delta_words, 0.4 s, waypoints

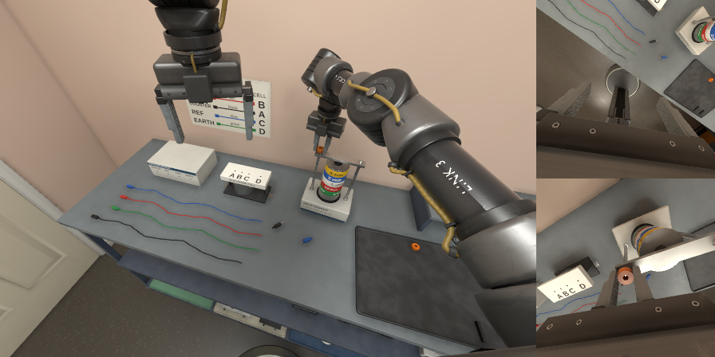R 183 456 590, 0 100 0, 86 0 -50, 25. L -94 211 316, 0 100 0, 100 0 9, 110. Base. Camera 741, 0 72 70, 100 0 0

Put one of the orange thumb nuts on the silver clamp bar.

R left 1 ccw 58 open 15 L right 0 B500500500
